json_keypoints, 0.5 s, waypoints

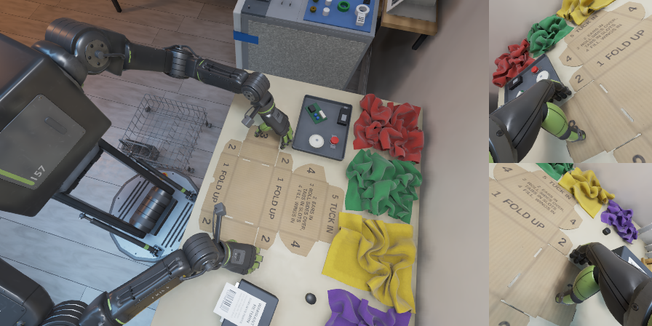R 524 32 821, -18 5 -98, 95 28 -16, 79, tips 15 -2 124, 21 96 125, 4 89 124, -12 94 122, -28 97 106. L 444 398 823, -13 -13 -98, -98 -12 15, 83, tips 15 2 124, 21 -96 125, 4 -95 125, -12 -96 122, -27 -95 107. Base. Camera 566 8 1615, -19 32 -93, 88 48 -1
{"right": {"points": [545.2, 26.7, 939.3, 476.9, 18.5, 829.1, 571.1, 46.0, 813.5], "thumb": [14.9, -1.6, 124.2], "index": [20.9, 96.2, 125.2], "middle": [4.0, 89.3, 124.3], "ring": [-12.4, 93.9, 122.1], "little": [-28.2, 96.9, 106.2]}, "left": {"points": [460.4, 414.1, 941.0, 393.9, 392.2, 830.8, 494.7, 404.3, 815.4], "thumb": [15.0, 2.0, 124.4], "index": [20.9, -95.9, 125.2], "middle": [4.3, -95.5, 125.1], "ring": [-12.5, -96.0, 121.7], "little": [-27.5, -95.0, 107.0]}, "base": [0.0, 0.0, 0.000]}

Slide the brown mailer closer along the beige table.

{"right": {"points": [546.9, 26.1, 933.6, 472.9, 16.7, 825.3, 574.5, 46.3, 806.7], "thumb": [15.0, -2.1, 124.2], "index": [21.0, 96.1, 124.9], "middle": [4.0, 105.8, 125.3], "ring": [-12.5, 96.6, 122.1], "little": [-28.0, 96.4, 106.1]}, "left": {"points": [461.3, 414.5, 938.5, 393.8, 392.3, 829.0, 494.8, 404.5, 812.7], "thumb": [15.2, 2.3, 124.3], "index": [20.9, -96.0, 125.4], "middle": [4.0, -95.6, 125.4], "ring": [-12.4, -96.1, 121.7], "little": [-27.9, -97.5, 106.1]}, "base": [0.1, 0.4, 0.000]}
